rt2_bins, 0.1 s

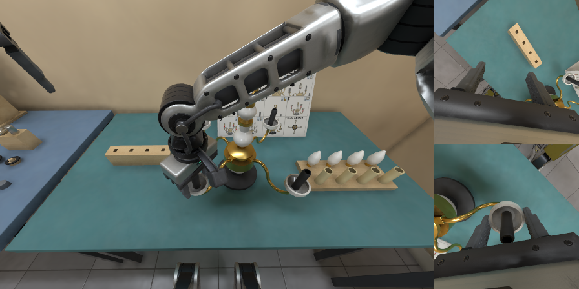R 305 51 151, 0 1 -100, -78 62 0, 58. L 365 353 357, 20 8 -98, 64 -77 7, 76. Base. Head 0 46. Camera 121 0 478, 70 0 -72, 0 -100 0

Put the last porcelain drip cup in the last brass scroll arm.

0 128 128 125 130 128 128 78 128 128 128 128 128 128 79 128 128 128 128 128
